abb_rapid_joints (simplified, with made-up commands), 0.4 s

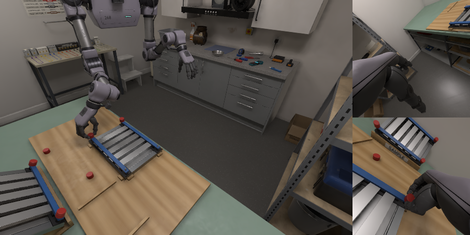R joints 14 -1 74 -37 -80 81, 501 -361 69, 2 1 -100, 23 -97 0, 18, tips 16 30 124, 22 63 126, 5 64 125, -12 42 57, -28 40 51. L joints -5 -4 131 -3 -89 -2, 411 260 214, 0 0 -100, -100 0 0, 96, tips 15 12 123, 26 -105 124, 5 -106 125, -16 -106 122, -40 -102 103. Torso joints 654. Base. Camera 1237 -365 634, -66 45 -60, 55 83 2
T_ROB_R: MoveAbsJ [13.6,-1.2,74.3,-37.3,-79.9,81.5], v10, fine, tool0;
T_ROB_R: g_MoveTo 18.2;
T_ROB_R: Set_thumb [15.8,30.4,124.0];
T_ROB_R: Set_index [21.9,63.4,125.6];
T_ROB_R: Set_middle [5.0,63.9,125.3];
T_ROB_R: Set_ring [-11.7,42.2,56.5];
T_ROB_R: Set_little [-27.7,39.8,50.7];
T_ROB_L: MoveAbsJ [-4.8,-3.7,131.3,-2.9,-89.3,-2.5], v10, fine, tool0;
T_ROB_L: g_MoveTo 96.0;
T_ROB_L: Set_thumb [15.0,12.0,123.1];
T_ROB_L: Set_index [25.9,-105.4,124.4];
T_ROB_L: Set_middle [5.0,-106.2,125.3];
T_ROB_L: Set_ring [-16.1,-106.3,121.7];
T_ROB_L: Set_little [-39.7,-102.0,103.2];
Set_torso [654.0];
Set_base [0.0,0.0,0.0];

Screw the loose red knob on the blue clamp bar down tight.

T_ROB_R: MoveAbsJ [32.0,-0.9,47.4,-30.0,-102.7,128.3], v300, fine, tool0;
T_ROB_R: g_MoveTo 3.4;
T_ROB_R: Set_thumb [15.8,41.3,121.0];
T_ROB_R: Set_index [20.9,53.3,122.6];
T_ROB_R: Set_middle [5.0,54.8,122.5];
T_ROB_R: Set_ring [-11.7,43.2,55.5];
T_ROB_R: Set_little [-27.5,39.9,50.5];
T_ROB_L: MoveAbsJ [-4.9,-3.5,131.3,-2.6,-89.4,-2.3], v10, fine, tool0;
T_ROB_L: Set_thumb [15.0,11.9,123.1];
Set_base [-0.2,0.0,0.0];
